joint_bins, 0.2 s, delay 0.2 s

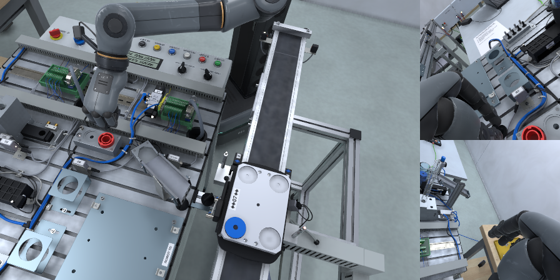R joints 95 45 -60 82 -111 88 -125, 606 3 1234, 0 0 -100, 100 0 0, 96, tips 17 -13 122, 29 106 124, 6 107 125, -18 107 121. L joints 35 43 -27 72 19 -74 66, 687 437 929, 0 -1 -100, -69 -72 1, 0, tips 17 -37 124, 24 -55 126, 6 -44 69, -13 -41 61. Torso joints 714. Camera 710 879 1514, -31 -42 -85, -87 49 8

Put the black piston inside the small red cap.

128 128 128 128 128 128 128 255 128 128 128 128 128 128 128 128 128 128 128 128 129 122 124 117 124 136 131 0 128 128 128 128 128 128 128 128 128 128 128 128 128
